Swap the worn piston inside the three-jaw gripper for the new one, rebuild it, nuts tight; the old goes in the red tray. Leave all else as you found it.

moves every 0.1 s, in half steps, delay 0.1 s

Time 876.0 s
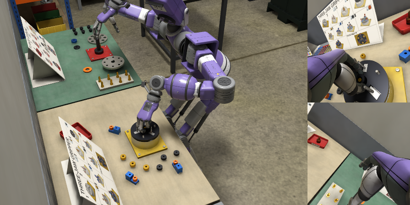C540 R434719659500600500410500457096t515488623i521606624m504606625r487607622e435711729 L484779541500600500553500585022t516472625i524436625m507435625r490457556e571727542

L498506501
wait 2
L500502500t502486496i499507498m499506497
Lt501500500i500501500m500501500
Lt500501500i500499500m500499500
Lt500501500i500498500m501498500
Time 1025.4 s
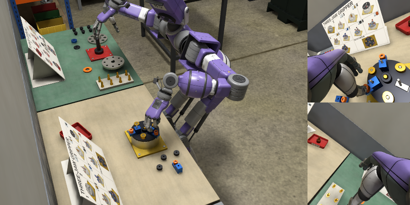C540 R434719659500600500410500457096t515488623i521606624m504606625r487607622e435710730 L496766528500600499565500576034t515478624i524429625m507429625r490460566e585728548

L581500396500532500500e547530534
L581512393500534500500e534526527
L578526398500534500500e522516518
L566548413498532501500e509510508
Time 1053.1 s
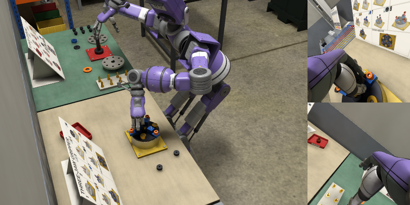C540 R434719659500600500410500457096t515488623i521606624m504606625r487607622e435710730 L475771537500600500504500600021t516473624i524439625m507436625r490460566e545713540

L503500500501624502500t503464485i498516494m499518492r500500497
L502500499501616502500t501465485i498516493m499518491r500500497
L503500498501612502500
L502500496500602503500t500466485i497515494r500500497
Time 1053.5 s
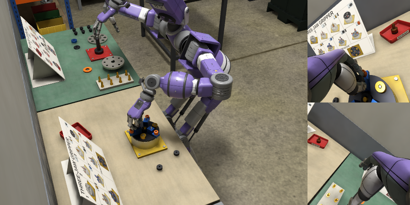C540 R434719659500600500410500457096t515488623i521606624m504606625r487607622e435710730 L475771538501600501578499562016t518470624i524441625m506437625r490460562e567722541

L501500494500598503500r500499497
L499498493501596502500
L499500493501596502500t499466485i497514494m500518492r500499497
L499500493501596502500e464482490
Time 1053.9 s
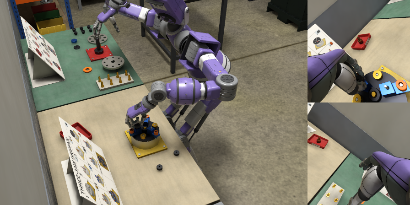C540 R434719659500600500410500457096t515488623i521606624m504606625r487607622e435710730 L475771538501600500600499498016t519470624i524441625m505437625r490459559e573724543

L498500491501600502500
L497500492500604500500t497466485r500499499
L495500494500612500500
Re501500502 L495500494501620502500e384480492
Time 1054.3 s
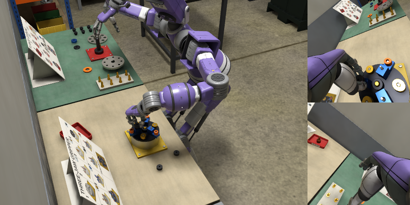C540 R434719659500600500410500457096t515488623i521606624m504606625r487607622e435710730 L476771538501600499574499432016t519470624i524441625m505437625r490458556e563721541

L495500494501624502500t495467485r500499499e375480499
L496498495500624500500e375484509
L493500498500622500500
L493500498499622498500e395490524
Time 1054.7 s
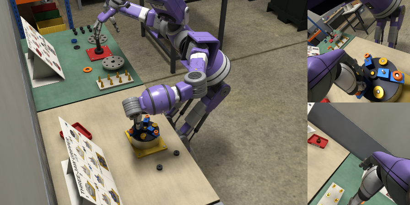C540 R434719659500600500410500457096t515488623i521606624m504606625r487607622e435710730 L476771537500600500496500400016t517469624i524441625m505436626r490457555e540718540

L493500501497622500500
L493500501497622500500m500520490e433478525
L492500503499624498500e453464524
L494500502499602498500e468464518
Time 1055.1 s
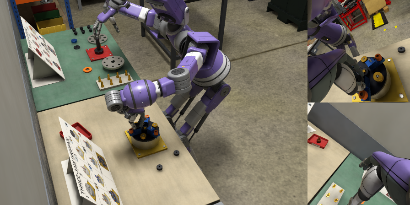C540 R434719659500600500410500457096t515488623i521606624m504606625r487607622e435710730 L476771536499600500422499438016t516469624i524441624m505436626r490457555e523715544

L495500504500558497500
hold
L497500505500502500500
hold
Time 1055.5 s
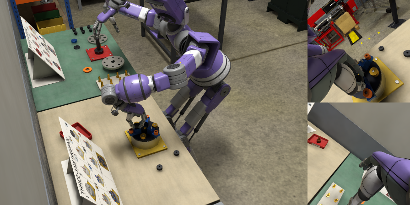C540 R434719659500600500410500457096t515488623i521606624m504606625r487607622e435710730 L475771536500600500405500469016t516469624i524441624m505436625r490457555e519711547

hold
L500500500t497468486m500521490
hold
hold
Lt500467486i497512496
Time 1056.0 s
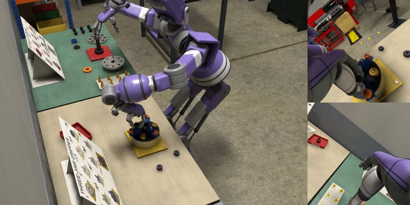C540 R434719659500600500410500457096t515488623i521606624m504606625r487607622e435710731 L475771536500600500405500470016t513470624i524443624m506435626r490457555e519711546

L500500500
hold
Lt503467485i498511495
hold
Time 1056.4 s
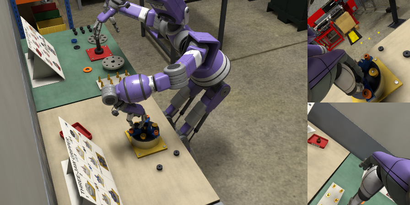C540 R434719659500600500410500457096t515488623i521606624m504606625r487607622e435710731 L476771536500600500405500470016t511470624i523443624m506435626r490457555e519711546

hold
L500500500t505466485i498510496
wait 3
L498498504500496500500t504477492i499507497m500515493
L496498508500492500500t501494499i500502500m500504499
L496498508500482500500t500501500i500499500m500499500
L496496508500468500500t499501500i499499500m499499500
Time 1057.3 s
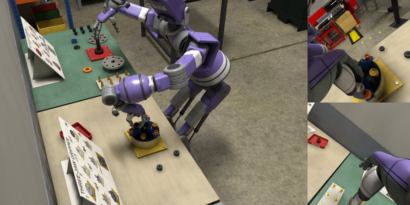C540 R434719659500600500410500457096t515488623i521606624m504606625r487607622e435710730 L475771536500600500406500467017t512471624i523442624m507435626r490457555e519711546

L497496505501434502500t499501499i499499499m500499499
L497496505500400503500t499502499i499499499m500498499e529508488
L498498501498380501500t500506500i499494500m500494500r500501503
L497498500500376500500t502505501i500493500r500501505e565504479
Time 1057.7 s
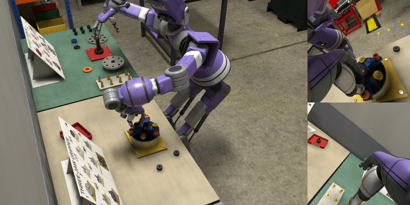C540 R434719659500600500410500457096t515488623i521606624m504606625r487607622e435710730 L475771537500600499428499430023t511473624i524437625m506432625r490457555e522713545

L499500498501378502500t503502501i500493500m500498500r500501505
L502500499501376502500i500495500m500502500r500501505
L503500500501378502500t502499500i500499500r500501505e617510484
L503498500501376502500r500501505
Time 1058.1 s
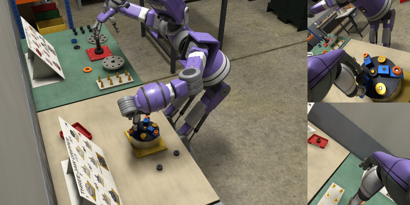C540 R434719659500600500410500457096t515488623i521606624m504606625r487607622e435710731 L475771537501600499506499400033t514477624i523429625m506429626r490458561e538715541

L500500500501378502500r500501503
L500500500500380503500
L500500500500388503500
L501498502500398503500
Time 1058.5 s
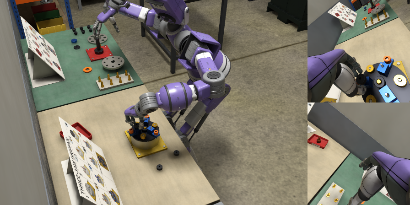C540 R434719659500600500410500457096t515488623i521606624m504606625r487607622e435710731 L475771537502600499581498441032t515476624i523429625m506430626r490460566e562718541

L500498500500402503500
L500500500498404501500
L498500501500402500500
L498500501500400500500
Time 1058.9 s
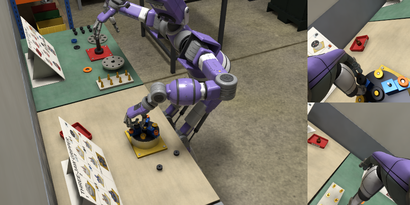C540 R434719659500600500410500457096t515488623i521606624m504606625r487607622e435710731 L475771537501600500600499507032t515476624i523429625m506430626r490460566e573723543

L500500500500400500500
L500500500498394501500
L500500500500384500500
L500502500500380500500
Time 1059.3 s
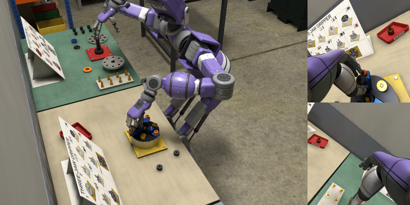C540 R434719659500600500410500457096t515488623i521606624m504606625r487607622e435710730 L475770537500600501570499572032t515476624i523429625m506430626r490460566e567721542

L499502498499378498500
L500504500499376496500e377464502
L500504500500378497500
L501504502498406497500e411480514
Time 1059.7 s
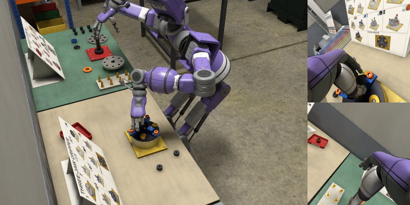C540 R434719659500600500410500457096t515488623i521606624m504606625r487607622e435710730 L475771537499600501493499600032t515476624i523429625m506430626r490460566e546715540

L501504502499454496500
hold
hold
hold
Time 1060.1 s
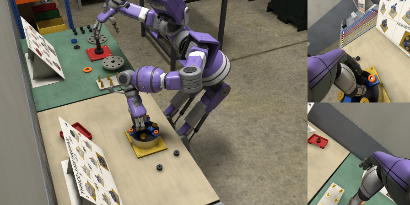C540 R434719659500600500410500457096t515488623i521606624m504606625r487607622e435710730 L475771537500600500452500588032t515476624i523429625m506430626r490460566e535712542

hold
L500500500500502500500t500497500i500502500m500504500
L501500502500504500500t500495500i500504500m500506500
L500500500500508500500m500506500
L500500500500510500500t500501500i500504500m500506500
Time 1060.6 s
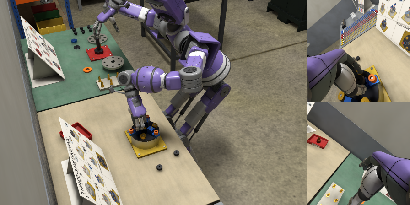C540 R434719659500600500410500457096t515488623i521606624m504606625r487607622e435710730 L475771537500600500453500588027t515474624i523431625m506433626r490460566e535712542

L500500500500512500500t500501500i500504500m500501499
L500500500500524500500i500504500
L500500500500560500500i500504500
L500500500501596502500i500504500e585512492
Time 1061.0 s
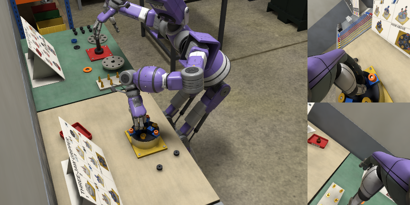C540 R434719659500600500410500457096t515488623i521606624m504606625r487607622e435710730 L475771537500600500463500593024t515475625i523436625m506436625r490460566e537712541

L501500502501616502500i500505500
L501500502500622500500t501485496i499505498m500505498r500500499
L503500500500620500500t502472491i498511496m500511496r500500497
L502500499501618502500t504463485i497516493m499516493
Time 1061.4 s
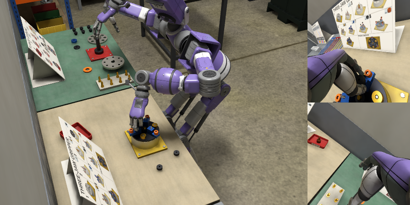C540 R434719659500600500410500457096t515488623i521606624m504606625r487607622e435710731 L475771537501600501536499593021t515474624i524439626m506437625r490460566e557717540

L502498499501610502500i498517493r500500497
L499498498500602503500i497518492m499517492r500500497
L499500498501598502500t502466485
L500500497501596502500i497518493r500500497
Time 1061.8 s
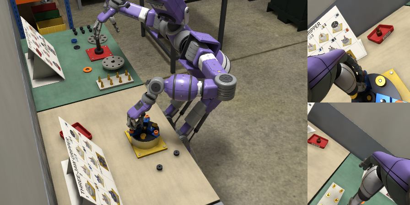C540 R434719659500600500410500457096t515488623i521606624m504606625r487607622e435710731 L475772537502600500592499539018t517471624i524439625m505438624r490460562e572724543

L499500496501596502500
Re502500499 L499500496501598502500t501466485m501515493r500499497e463482491
L498498497501598502500
L498498497503604500500
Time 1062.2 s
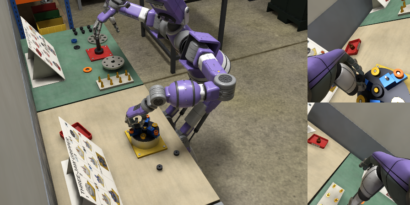C540 R434719659500600500410500457096t515488623i521606624m504606625r487607622e435710731 L475772537501600499596499472017t517471624i525439625m505438624r490459559e570723542

L498500497502614499500t500466485r500499499
L496500498500622500500
L496500498500622500500
L496500498502622499500t499466485r500499499e375492509
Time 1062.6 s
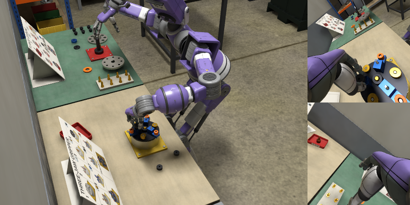C540 R434719659500600500410500457096t515488623i521606624m504606625r487607622e435710730 L475771537500600499548499413017t517471624i525439625m506438624r490458557e552719540

L496500498500624497500e381486520
L497500500499624498500
L497500500499624498500e411486526
L497500500499624498500e434482523
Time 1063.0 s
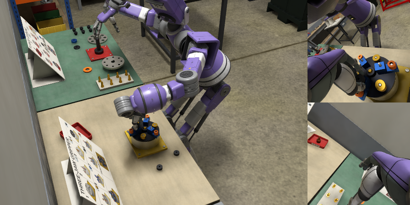C540 R434719659500600500410500457096t515488623i521606624m504606625r487607622e435710730 L475772537499600500465499406017t515470624i525439625m506437625r490457556e529717542

L497500500499624498500t503467486m499518492e452466523
L498500501499602498500
L498500501499558498500
L498500501
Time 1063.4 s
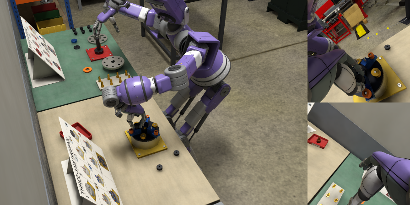C540 R434719659500600500410500457096t515488623i521606624m504606625r487607622e435710730 L475772537499600500407499462017t514470624i525440625m505437625r490457556e520712546

Lt504469487i496516493m501517492
Lt502477492i496513495m501513495
L498500501500498500500t501487496i498507497m500508497
L498498501500496500500t500498500i500501500m499501500
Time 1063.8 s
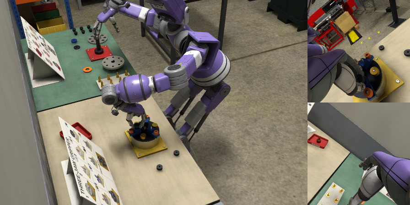C540 R434719659500600500410500457096t515488623i521606624m504606625r487607622e435710730 L475772537500600500405500470018t514471624i524439625m506437625r490457556e520712546

L497498500500488500500t500500499i501500500m499500500
L497496500500478500500t500501500i501499500m499499500
L500496500500454500500t500501499i500499499m499499499e504498499
L500498500500418500500t500502500i500498499m500498499
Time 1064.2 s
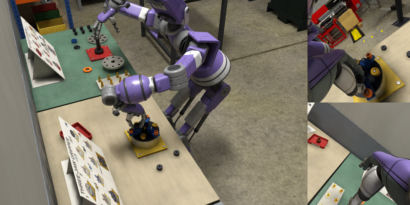C540 R434719659500600500410500457096t515488623i521606624m504606625r487607622e435710731 L475771537500600500408500462022t514472624i525437626m505434626r490457556e519712546

L500498500500390500500t500505500i499493500m500494500r500501503
L500500500500378500500t501504500i499492500m501494500r500501505e555510480
L502500499500378500500i498494500m501497500r500501505
L502498499500378500500t501500500i499499500m501501500r500501506
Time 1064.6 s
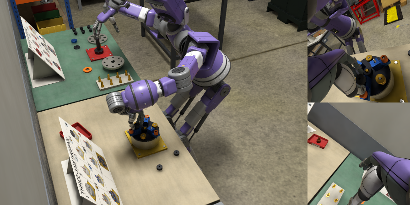C540 R434719659500600500410500457096t515488623i521606624m504606625r487607622e435710730 L475771537500600499452499412031t514476624i525431625m505429625r490458558e526714544

L502498499501380502500m501502500r500501505e610504482
L502500499500378503500r500501504
L501500502501378502500
L501500502501378502500
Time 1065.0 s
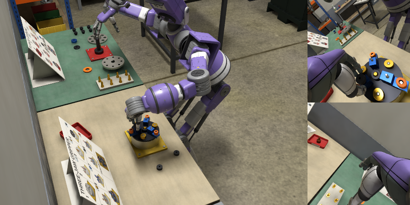C540 R434719659500600500410500457096t515488623i521606624m504606625r487607622e435710731 L475771536501600499536499407032t515476624i524430625m506430625r490459565e547715540

L501498502500384503500
L501498502500392503500
L498498501500400503500
L498500501498402501500
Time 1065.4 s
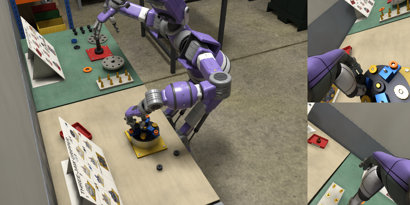C540 R434719659500600500410500457096t515488623i521606624m504606625r487607622e435710731 L475771537502600500593499464032t515476624i524430625m506430625r490460566e568721542

L498500501498404501500
L500500503498402501500
L500498503498400501500
L498498501500400500500
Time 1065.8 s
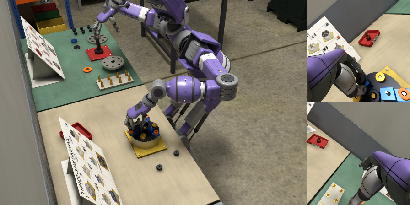C540 R434719659500600500410500457096t515488623i521606624m504606625r487607622e435710731 L475771537501600500595499532032t515476624i524430625m506430625r490460566e573723543

L498500501500390500500
L499500498500382500500e408456486
L500500500499380498500
L500500497499378498500
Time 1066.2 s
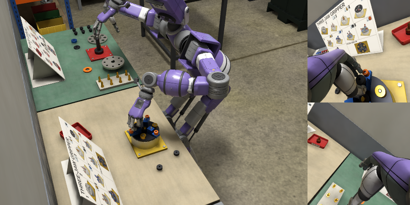C540 R434719659500600500410500457096t515488623i521606624m504606625r487607622e435710730 L475771537500600501546499589032t515476624i524430625m506430625r490460566e561718540

L500504500500376497500e377468508
L500506500500386497500
L500504503499426496500
hold
